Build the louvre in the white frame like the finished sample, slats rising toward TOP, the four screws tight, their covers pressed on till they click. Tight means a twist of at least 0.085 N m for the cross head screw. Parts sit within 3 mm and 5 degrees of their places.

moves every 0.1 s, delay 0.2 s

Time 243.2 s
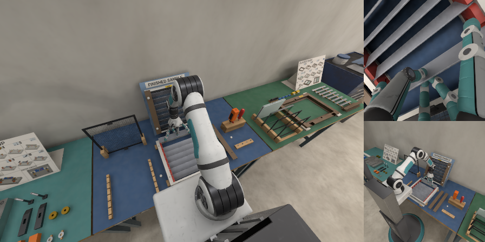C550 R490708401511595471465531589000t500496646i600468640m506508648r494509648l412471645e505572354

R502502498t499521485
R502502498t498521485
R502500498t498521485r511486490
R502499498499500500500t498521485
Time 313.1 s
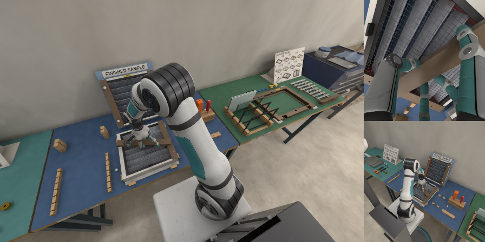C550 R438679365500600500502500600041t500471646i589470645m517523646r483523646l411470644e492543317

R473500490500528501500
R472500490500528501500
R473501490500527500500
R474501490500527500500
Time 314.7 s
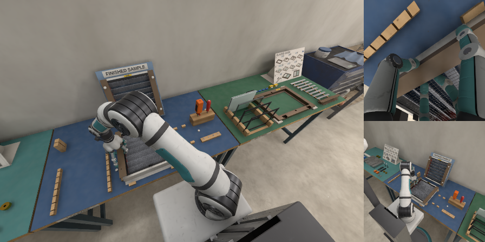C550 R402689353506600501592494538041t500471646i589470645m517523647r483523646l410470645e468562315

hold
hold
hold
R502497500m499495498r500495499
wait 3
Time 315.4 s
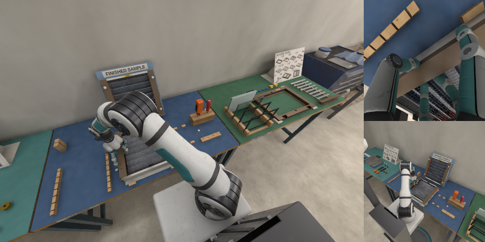C550 R402689354506600501592494538041t500471646i589470645m517523647r483523647l410470645e468562315

R501500499
R501502498500500499500
R502504497501500499500
R502506497502500499500
R502506497501500499500
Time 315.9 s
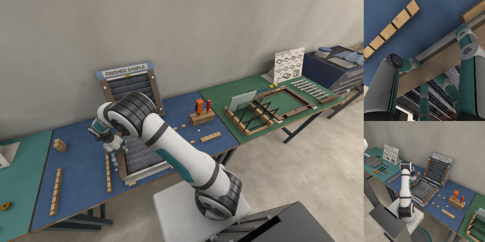C550 R402690353507600501592493538041t500471646i589470645m517523647r483523647l410470645e468562315

R502505498
R502503500
R502502500
hold
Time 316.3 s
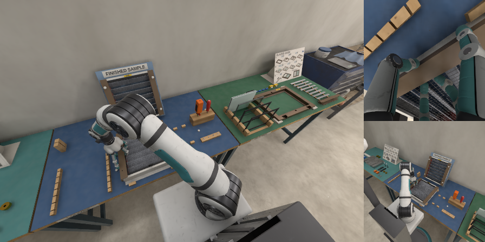C550 R403692353508600503592491538041t500471646i589470645m517523647r483523647l410470645e467564315

hold
R502501500501500498500
R502501500502500497500
R501501500502500496500
R501500500502500496500
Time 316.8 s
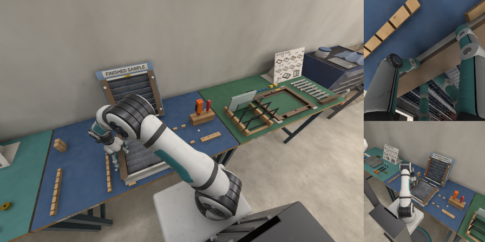C550 R403693353510599503592490538041t500471646i589469645m516522646r483523647l410470645e466564315

hold
hold
hold
R502499500500500498500t500504498i500501500m500498499r501498499
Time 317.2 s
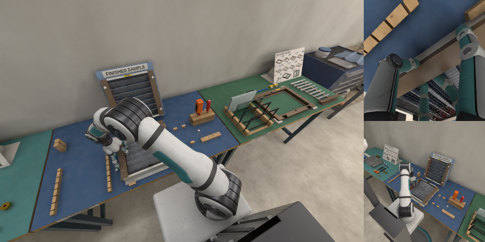C550 R403693353515599506591484538041t500471646i589469645m516523647r483523647l410470645e464566314

R502499500501500496500t500501500i500501500m499500500r500500501l500501500
Rt500499500i500501500m500501500r500501500l500501500
Ri500500501m501501500r499501500l500501500
Rt500499500i500500501l499500500
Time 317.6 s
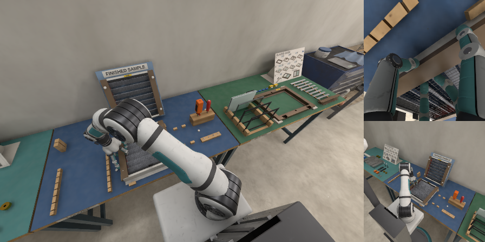C550 R403693353518598507590481538042t500471646i589469645m516523647r483524647l410470645e464567314

Rt500499500i499500500m501501500r498501500l500499500
Rt500497500i499500500m502502500r498502500
Rl501500500
Rt500500499m501501500r500501500
Rt500497500i503500498m502503500r498503500l497500499
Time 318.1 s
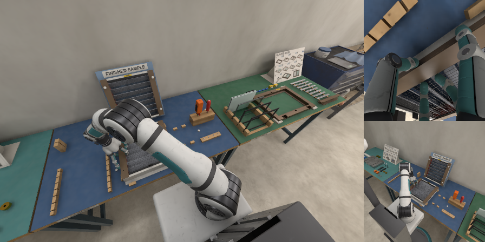C550 R403693353518598507591480538046t500469646i588469645m518524647r481525647l410470645e463567314

Ri513497493m502503500r498503500l488497493
Ri515497491m502503500l487496492
Ri516496490l485495490
Ri512497491l489496492
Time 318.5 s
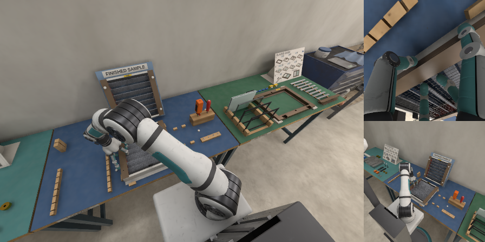C550 R403693353518598507591480538053t500465646i595468642m520527647r479528647l405469642e463567314

Ri509497492l491497493
R501498499i506498495l493498494
R501497499
R501493499
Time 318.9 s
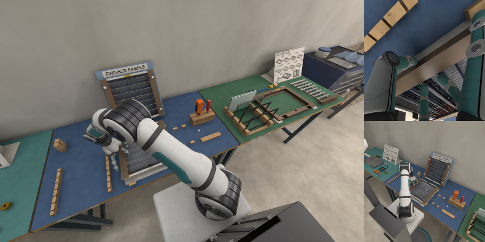C550 R403693353518598507591480538055t500465646i609464632m521529647r479529647l391464633e463567314

R502489498500500501500
R504485496499500503500
R506483494498500506500
R507485494497500506500
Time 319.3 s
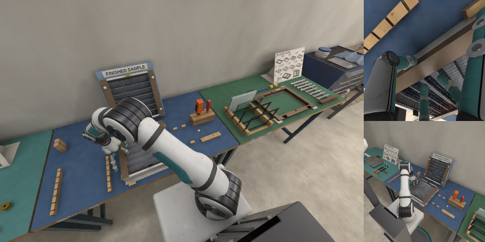C550 R403690352517598507591481538055t500465646i612463629m521529647r479529647l388463629e464566313

R507488495498500505500
R504494496499500503500
R502497498
hold
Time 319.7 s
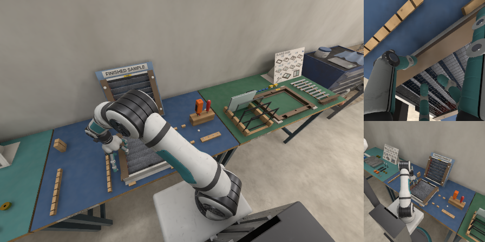C550 R405685350510599504592490538055t500465646i612463630m521529647r479529647l388463629e469558312

hold
R510496501499496501500t500503501m498497500r503496500
R520494503498492502500t500506501m496494500r505494500
R531491505498488503500t500510500m494491500r507491500
R539490506498485504500t500511500m493490500r507491500
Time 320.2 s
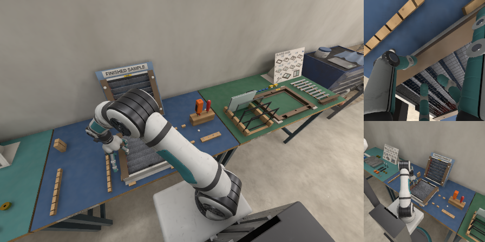C550 R407684350509600503591490540054t500465647i612463630m521528647r479528647l388463629e471557312

R544490507498483504500t500506499m495493499r504495499
R545491508498482503500t500506499m496495499r504495499
R547493510499482502500t500502499m499498499r502498499
R549496511499483502500t500505498i499501501m497497498r503496498l502501502
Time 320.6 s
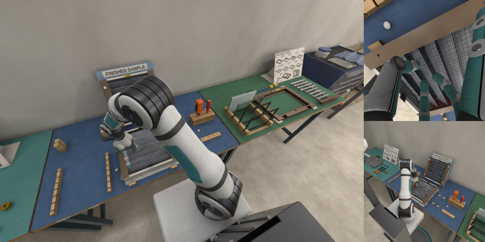C550 R421681353503600502581497559031t500476647i612463630m514519647r486519647l388463629e482547312

R550498512499483501500t500501500i500500499m499498500r501498500l499500500
R549498513499482500500t500501500i500500499m499499500r501499500
R550498514500482499500t500503499i498501502m498497499r502497499l502501502
R553499514500482499500t500501501i502500499m500500501r500500501l500500499
